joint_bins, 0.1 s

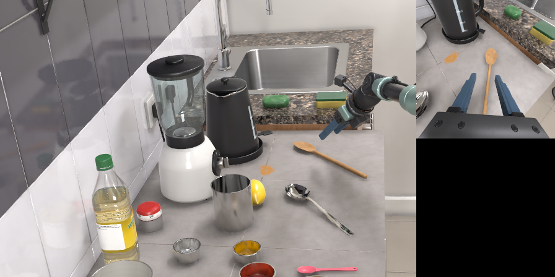R joints -115 86 107 133 -49 -42 144, 414 224 101, 69 6 -72, 6 -100 -2, 44. Torso joints 605. Camera -930 1368 906, 79 -45 -41, -53 -84 -11

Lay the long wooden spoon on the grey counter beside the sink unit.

131 124 133 123 131 131 130 140 128
